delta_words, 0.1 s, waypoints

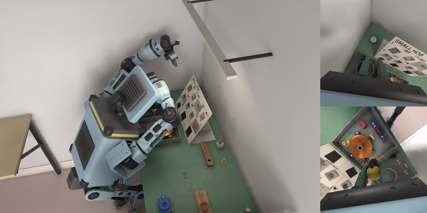R -142 1213 1327, 1 100 0, -95 1 30, 31. L 21 1101 1605, 27 96 12, 44 -1 -90, 22. Base. Camera 1454, -5 68 73, 100 8 0

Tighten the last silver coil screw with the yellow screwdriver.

R right 2 down 20 away 5 cw 1 close 10 L right 0 B500501500
